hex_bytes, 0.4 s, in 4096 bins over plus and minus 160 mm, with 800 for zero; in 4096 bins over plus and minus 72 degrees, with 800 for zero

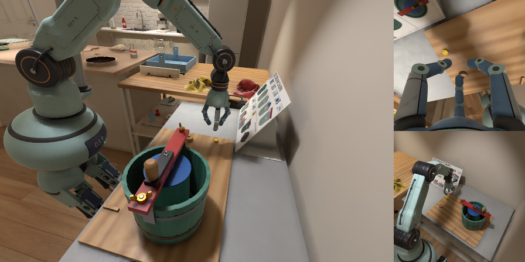R 88 379 617, 0 100 0, -89 0 -45, 35, tips 0 -25 147, 22 13 147, -23 13 146. Base. Camera 1295, 2 56 83, 100 -4 0

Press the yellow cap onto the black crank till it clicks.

6B965CAA37F4800802C15800811800800800800800800800800800800
